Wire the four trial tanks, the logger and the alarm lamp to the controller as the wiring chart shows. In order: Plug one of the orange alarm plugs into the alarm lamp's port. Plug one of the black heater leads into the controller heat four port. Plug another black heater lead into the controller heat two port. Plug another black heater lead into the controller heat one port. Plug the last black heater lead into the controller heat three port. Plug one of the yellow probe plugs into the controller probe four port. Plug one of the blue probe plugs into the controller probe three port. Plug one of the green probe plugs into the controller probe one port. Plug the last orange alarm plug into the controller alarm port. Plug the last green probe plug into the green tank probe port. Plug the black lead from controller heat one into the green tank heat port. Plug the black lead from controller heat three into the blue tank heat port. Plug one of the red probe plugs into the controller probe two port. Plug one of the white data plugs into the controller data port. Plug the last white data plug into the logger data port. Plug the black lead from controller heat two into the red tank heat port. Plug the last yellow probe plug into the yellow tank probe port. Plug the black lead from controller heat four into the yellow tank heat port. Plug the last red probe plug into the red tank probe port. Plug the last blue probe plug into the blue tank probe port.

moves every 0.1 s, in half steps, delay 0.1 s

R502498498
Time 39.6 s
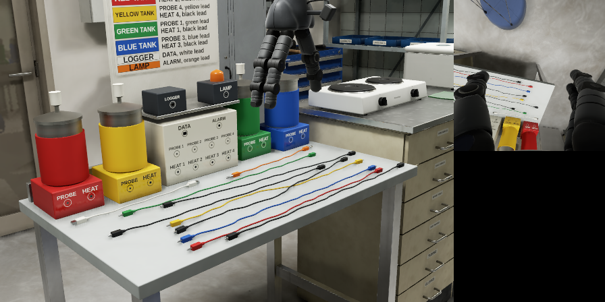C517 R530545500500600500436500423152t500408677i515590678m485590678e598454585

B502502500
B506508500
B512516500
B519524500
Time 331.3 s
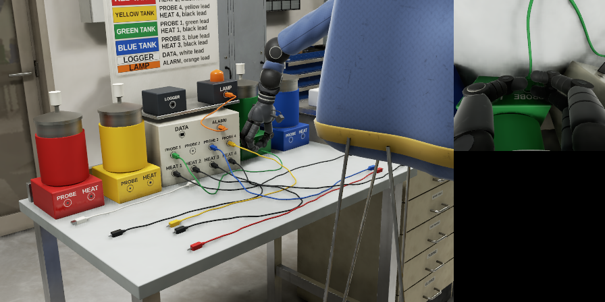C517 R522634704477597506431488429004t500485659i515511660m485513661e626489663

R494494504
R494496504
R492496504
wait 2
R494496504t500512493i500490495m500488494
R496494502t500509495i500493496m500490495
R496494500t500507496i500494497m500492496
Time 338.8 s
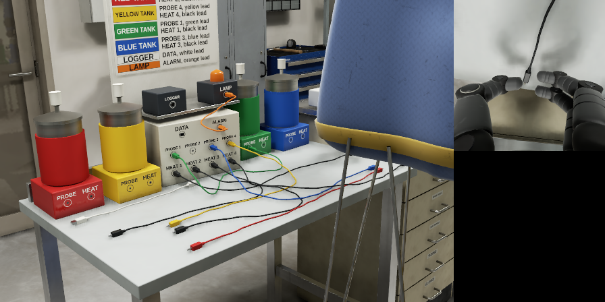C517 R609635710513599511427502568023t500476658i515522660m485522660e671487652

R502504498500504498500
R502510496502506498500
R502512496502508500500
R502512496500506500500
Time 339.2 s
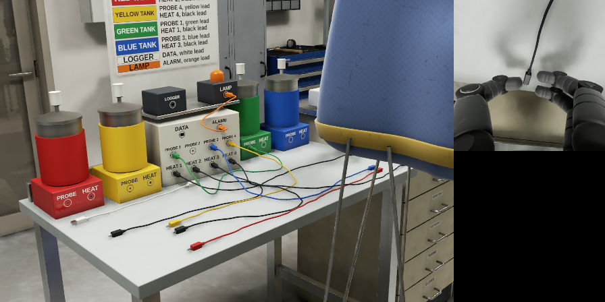C517 R609638710514598511429503570023t500476658i515522660m485522660e670487653

R500512496500506500500
R500512496
R500512496
R500508494
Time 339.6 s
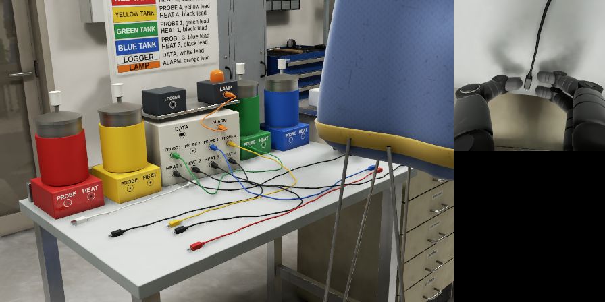C517 R609641710515598510431503573023t500476658i515522660m485522660e668489653

R500504494
R500500496
R500500498
hold
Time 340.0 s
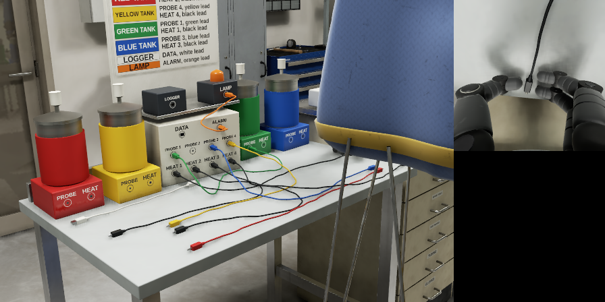C517 R609643710515598510431503573023t500476658i515522660m485522660e668489653

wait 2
Rt500506500i500495500m500495500
hold
Ri500495500m500495500
Rt500503500i500495500m500495500
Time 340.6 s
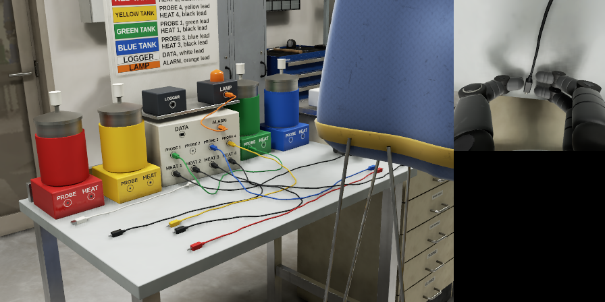C517 R609643710514598510431503573015t500480658i515519660m485519660e667489653

Rt500502500i500495500m500495500
Rt500503500i500495500m500495500
Rt500504500i500495500m500495500
Rt500499500i500494500m500500499
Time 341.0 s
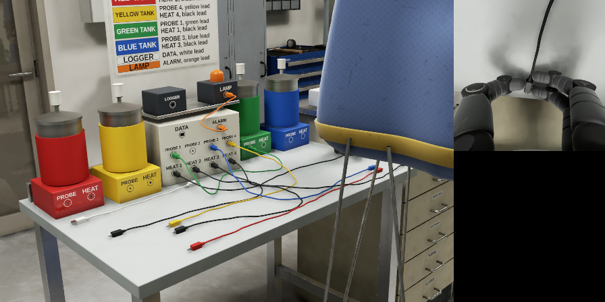C517 R609643710514598510431503573007t500483659i515513661m485513661e667489654

Ri500494499m500500499
Rt500502498i500498498m500497498
Rt500507497i500497497m500494498
Rt500509496i500496496m500492497
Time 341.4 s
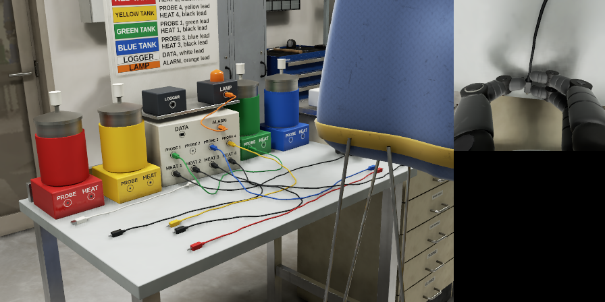C517 R609643710514598510431503573006t500482659i515510661m485513660e667489653

Ri500495497
hold
Rt500508496
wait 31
R500492498
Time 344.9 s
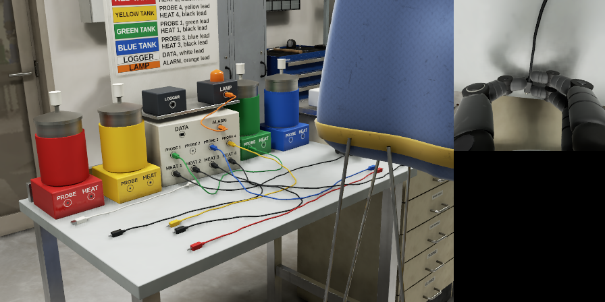C517 R609643710515598510431503573004t500484659i515511660m485512660e667489654

R502486498
R502478496
R500474496e500490500
R498472498500494500500
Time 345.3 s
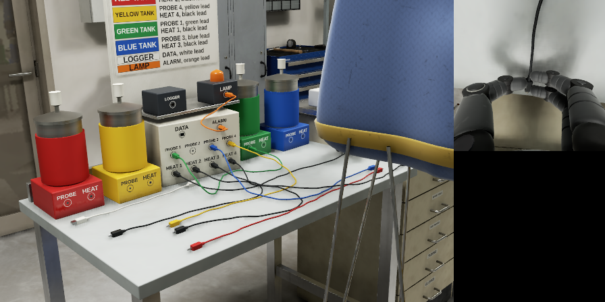C517 R609640710514598510431503573004t500484659i515510660m485513661e669489653

R496474498500488500500
R496476494500480498500
R492474490500472498500
R486474486500468498500
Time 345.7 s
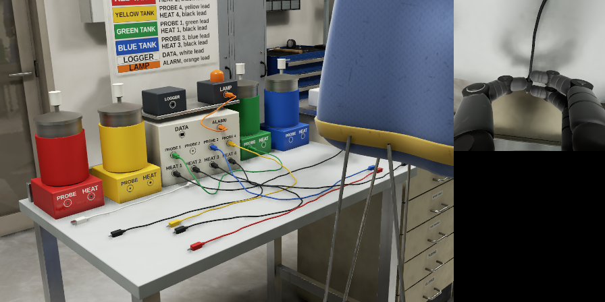C517 R608635709514598512423503564004t500484659i515510660m485513661e671486652

R484474484502468498500
R478476480500468498500
R474478479500468498500
R472480479500468498500
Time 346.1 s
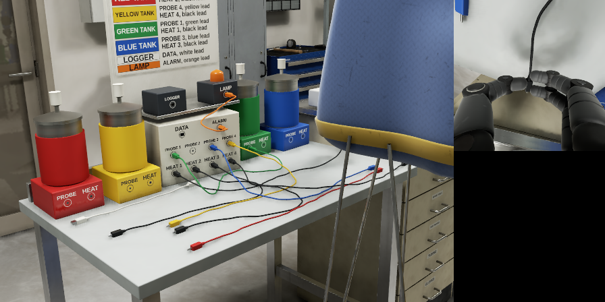C517 R604630706512598515410504544004t500484659i515510660m485513661e674485651

R472480477500468498500
R472484477500468498500
R470488477500468500500
R470490479500468500500e492494504
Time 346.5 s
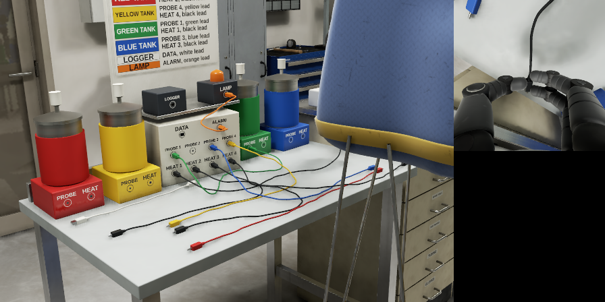C517 R598627702509598518402505521004t500484659i515510660m485513661e674484651

R470492479500466498500
R466492479500468498500
R462496479500468498500
R458494481500468500500
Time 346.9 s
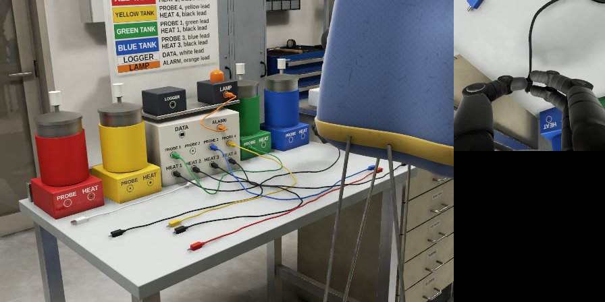C517 R590626698506598520400506496004t500485659i515510660m485513661e673483652

R458494481500468500500
R458494483500468498500
R456494485500468498500
R452494487500468500500e470494513
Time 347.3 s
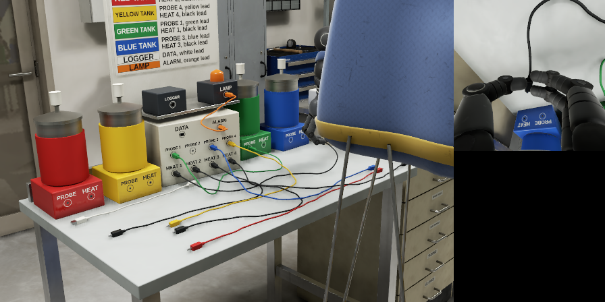C517 R581626695502598520404508472004t500485659i515510660m485513661e669483653

R450496487502468500500
R450494491502468498500
R450494491500466498500
R452494497500466498500
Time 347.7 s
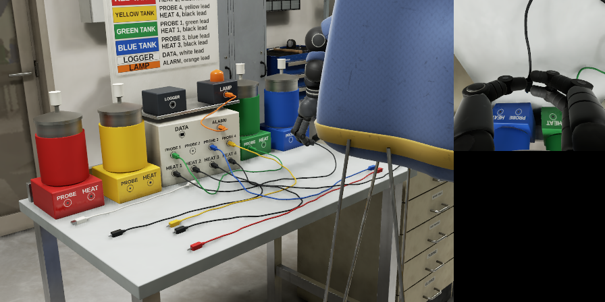C517 R570626693498598521414509450004t500485659i515510660m485513661e662482656

R454496503500470500500
R450500511500478500500
R448506519500488500500
R443512527502492500500
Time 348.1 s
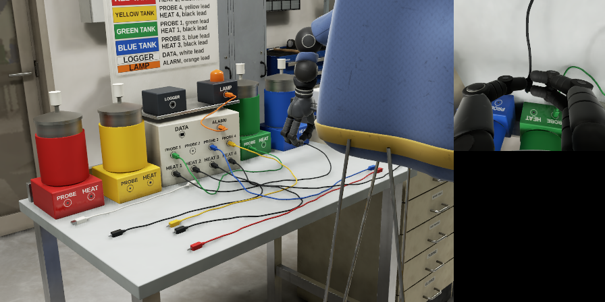C517 R559626695495598520426509434004t500485659i515510660m485513661e654482658

R441516531502494500500e426510515
R445518533500494500500
R451516533500494502500
R465514529502496502500
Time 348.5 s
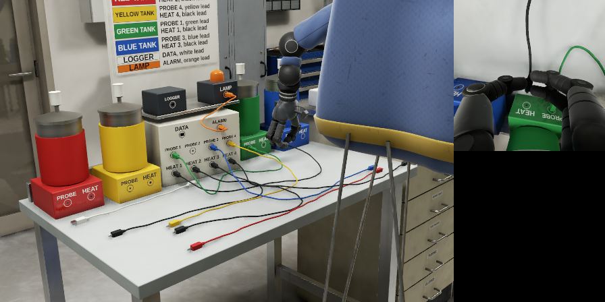C517 R546631702494598519429510430004t500485659i515510660m485513661e640484662

R474506525e458508507
R482504518
R484500512
R490498508
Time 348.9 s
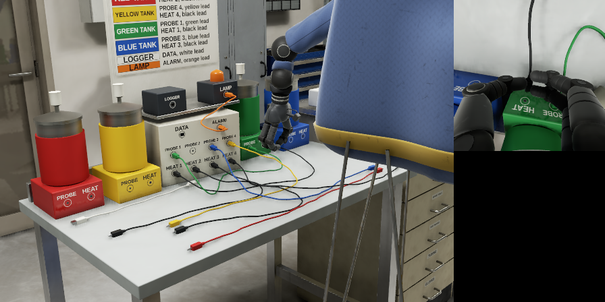C517 R541633708493598520430510429004t500485659i515510660m485513661e632485663

R496502504
R498500500
hold
hold
